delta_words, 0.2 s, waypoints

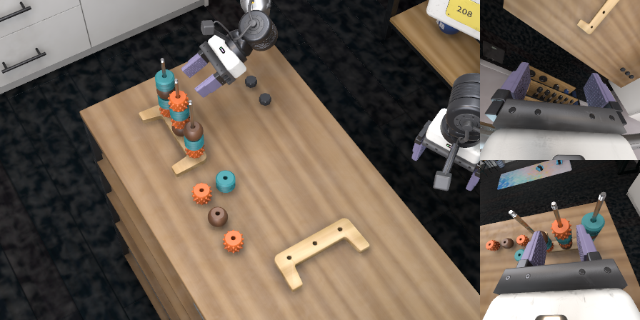R -95 1336 1051, -79 42 -45, -50 0 87, 53. L 360 1132 707, 0 100 0, -81 0 58, 94. Camera 1516, 0 85 53, 100 0 0

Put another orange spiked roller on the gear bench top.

R left 35 down 30 near 20 tipaway 0 L right 0
